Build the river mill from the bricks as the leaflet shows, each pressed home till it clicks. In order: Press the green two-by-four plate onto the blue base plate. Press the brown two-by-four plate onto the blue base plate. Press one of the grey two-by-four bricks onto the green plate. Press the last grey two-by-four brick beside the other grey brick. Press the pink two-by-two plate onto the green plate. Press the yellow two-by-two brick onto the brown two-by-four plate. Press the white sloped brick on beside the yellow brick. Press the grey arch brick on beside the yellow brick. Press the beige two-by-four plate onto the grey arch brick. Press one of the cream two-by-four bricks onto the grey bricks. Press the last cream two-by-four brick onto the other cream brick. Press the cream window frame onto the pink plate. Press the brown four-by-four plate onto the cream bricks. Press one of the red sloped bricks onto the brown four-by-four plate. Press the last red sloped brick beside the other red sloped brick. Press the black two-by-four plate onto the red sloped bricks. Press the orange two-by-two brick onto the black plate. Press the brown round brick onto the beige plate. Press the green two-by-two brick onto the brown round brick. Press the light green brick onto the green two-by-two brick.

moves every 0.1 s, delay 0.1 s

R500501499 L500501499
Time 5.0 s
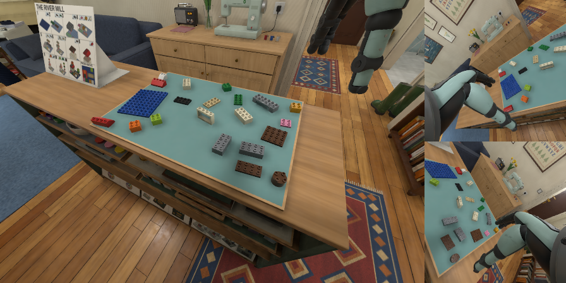C548 R532522297500600500508500600081t513490603i518589604m503589605e600502256 L436509319499600501493501400080t513510603i518411604m503410605e387514266 E504529

E510496
L501500498 E534486
L501500498 E567473
E598461
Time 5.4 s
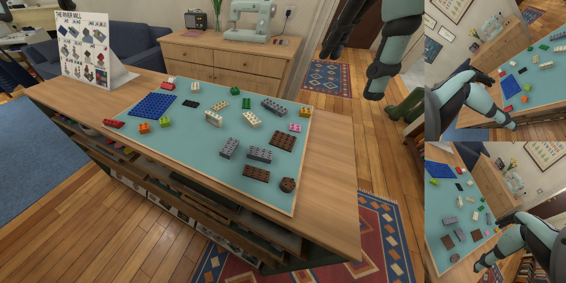C546 R537523294500600500515500599081t513490603i518589604m503589605e602503249 L443509323500600501485501401080t513510603i518411604m503410605e390515274 E509527

E618453
E621452
E607457
E577469
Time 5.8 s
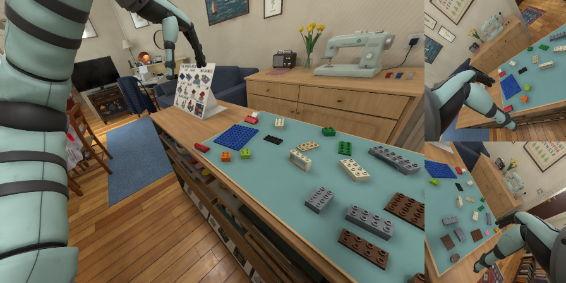C531 R561528268500600500559500581081t513490603i518589604m503589605e598507199 L490514338500600501442501419080t513510603i518411604m503410605e421520317 E537516

hold
hold
hold
hold
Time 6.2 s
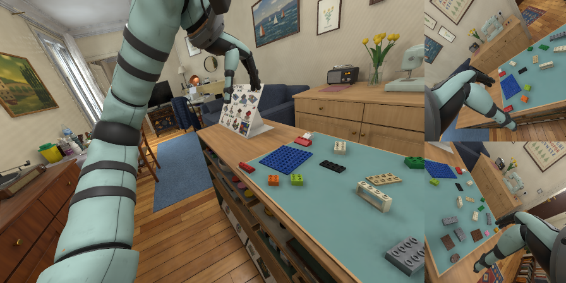C524 R567530255500600500574500568081t513490603i518589604m503589605e589510180 L511516337500600501427501432080t513510603i518411604m503410605e439522331 E548512

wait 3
B500501500
B501504499
B502508498
B503512497
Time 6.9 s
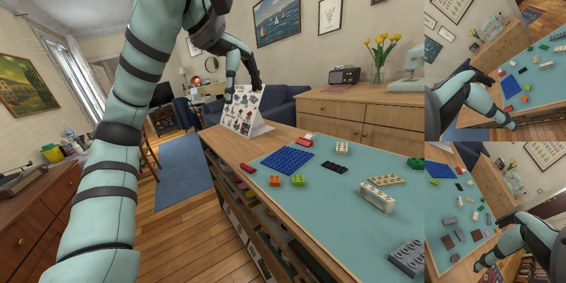C523 R567530255500600500574500567081t513490603i518589604m503589605e589510180 L512516337500600501426501432080t513510603i518411604m503410605e440522332 E549511

B505516497
B506521496
B507525494
R498500500 B508529493
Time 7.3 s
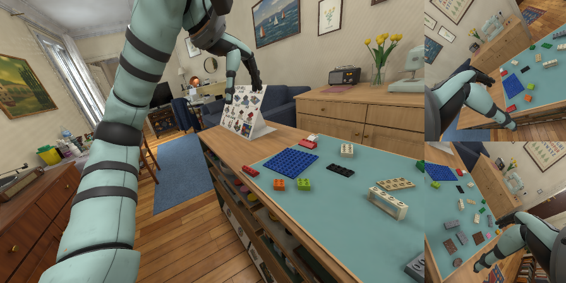C523 R567530255500600500574500567081t513490603i518589604m503589605e589510180 L512516337500600501426501432080t513510603i518411604m503410605e440522332 E549511

B509533493
B511537492
B512540491
B513544490
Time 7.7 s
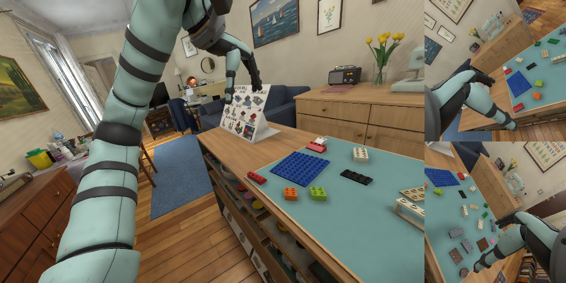C524 R567530254500600499574501567081t513490603i518589604m503589605e589509178 L512517337500600500427500432080t513510603i518411604m503410605e440522330 E549511

B513547490
B514550489
B515554488
B516557488
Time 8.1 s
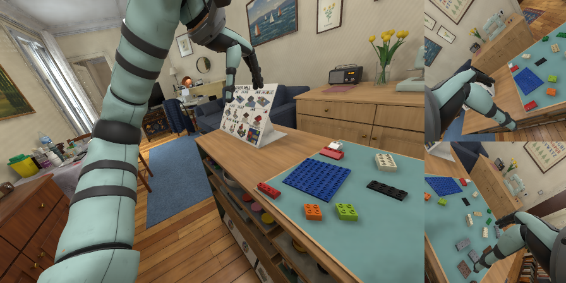C524 R567529252500600500574500567081t513490603i518589604m503589605e590509175 L512516334500600501427501432080t513510603i518411604m503410605e441520329 E549511

B517559488
B518561487
B519563485
B519565485
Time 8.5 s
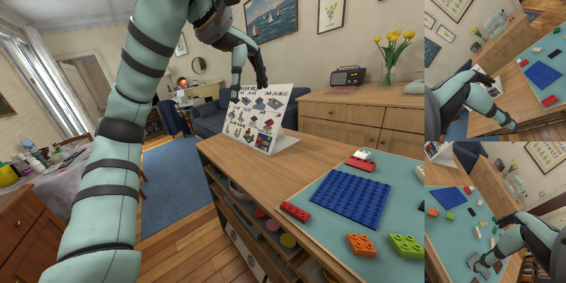C524 R570529252500600499574501567081t513490603i518589604m503589605e593510173 L514516334500600501427501432080t513510603i518411604m503410605e446520327 E549511

B519567486
B520568485
B520570484
B520570484
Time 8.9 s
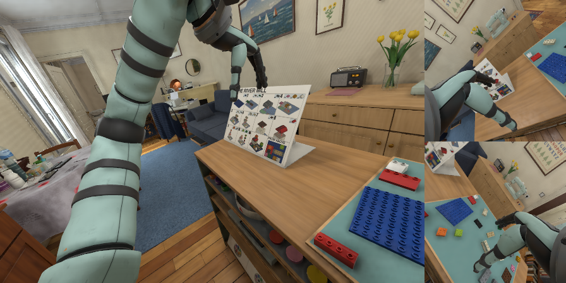C524 R570529252500600500574500567081t513490603i518589604m503589605e591510176 L514516334500600501427501432080t513510603i518411604m503410605e444520332 E549511

B521570485
B520571485
B520572484
B521572484
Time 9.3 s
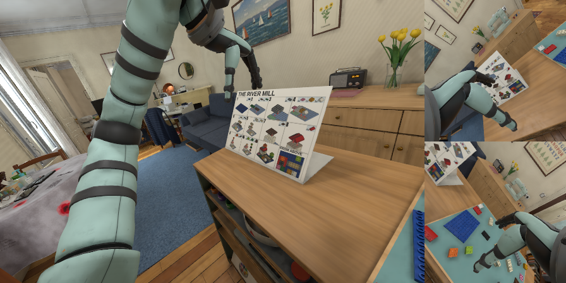C523 R567529254500600500574500567081t513490603i518589604m503589605e589509179 L512515336500600502426501432080t513510603i518411604m503410605e440521332 E549511

B521571485
B521570485
B520568485
B519567485
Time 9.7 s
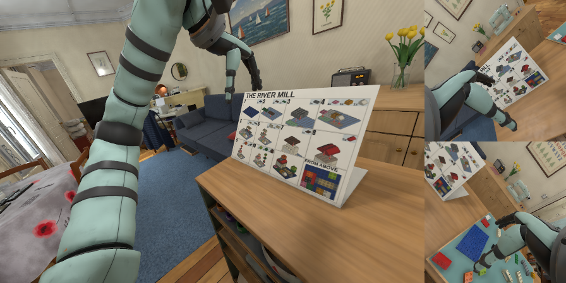C524 R567530255500600499574501567081t513490603i518589604m503589605e589508179 L512516337500600500427500432080t513510603i518411604m503410605e440521330 E549511

B519566485
B519565486
B518563486
B518560486
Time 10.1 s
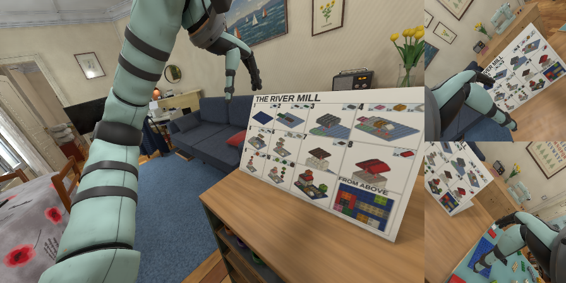C523 R567529255500600500574500567081t513490603i518589604m503589605e589509179 L512516337500600501427501432080t513510603i518411604m503410605e441521331 E549511

B517558487
B516555488
B515552489
B514549489
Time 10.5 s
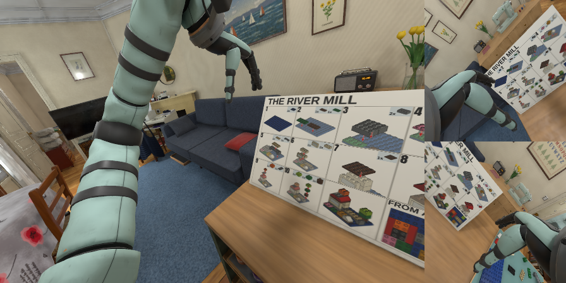C524 R567529255500600500574500567081t513490603i518589604m503589605e589508179 L512516337500600501427501432080t513510603i518411604m503410605e440521331 E549511

B513546490
B512543491
B511539491
B510535492
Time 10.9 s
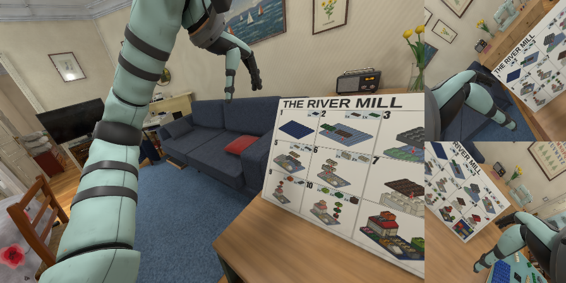C524 R567529255500600499574500567081t513490603i518589604m503589605e589508179 L512516337500600501427501432080t513510603i518411604m503410605e440521331 E549511

B509531493
B507527494
B506523495
B505519496
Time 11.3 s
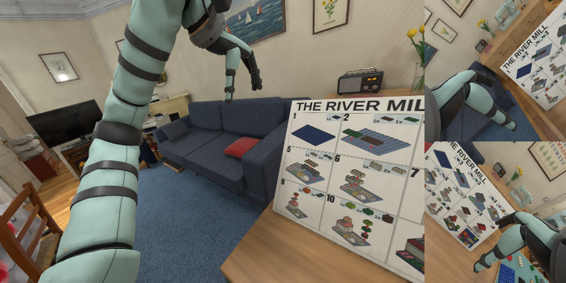C524 R567529255500600499574501567081t513490603i518589604m503589605e589508179 L512516337500600501427501432080t513510603i518411604m503410605e440521331 E549511

B504515497
B503511498
B502506499
hold
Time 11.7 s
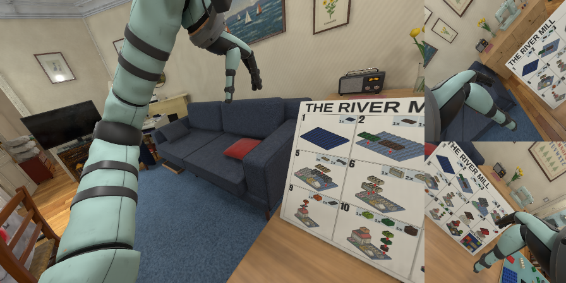C524 R567529255500600499574500567081t513490603i518589604m503589605e589508179 L512516337500600501427501432080t513510603i518411604m503410605e440521331 E549511

hold
hold
hold
hold
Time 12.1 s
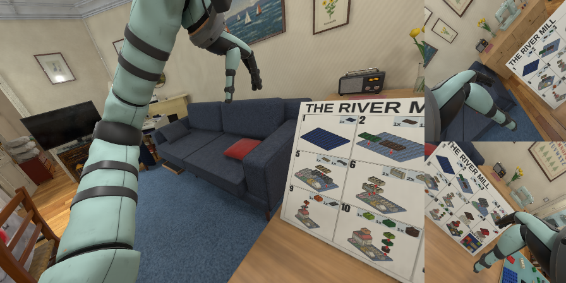C523 R567529255500600500574500567081t513490603i518589604m503589605e589508179 L512516337500600501426501432080t513510603i518411604m503410605e440521331 E549511

E496500
E477502
E446505
E412508
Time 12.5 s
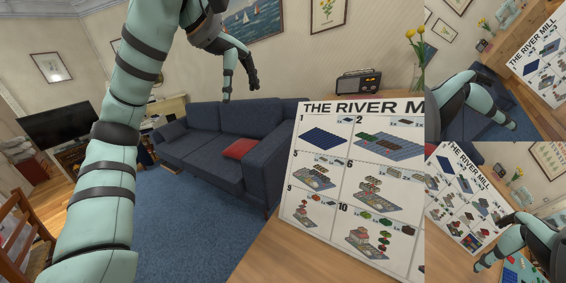C524 R567529257500600500572500569081t513490603i518589604m503589605e590508182 L509516337500600501428501430080t513510603i518411604m503410605e438521329 E547512

E387510
E376511
E383510
E405508
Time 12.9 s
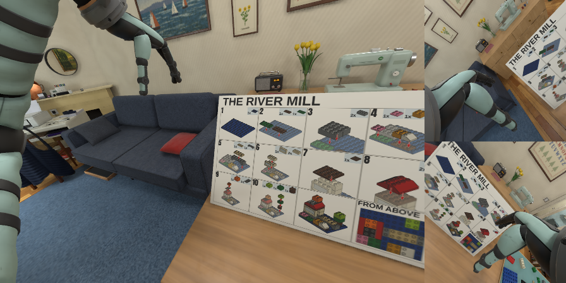C531 R550527282500600500537500593081t513490603i518589604m503589605e603506224 L464514332500600501463501407080t513510603i518411604m503410605e403519296 E522514

E440505
hold
hold
hold
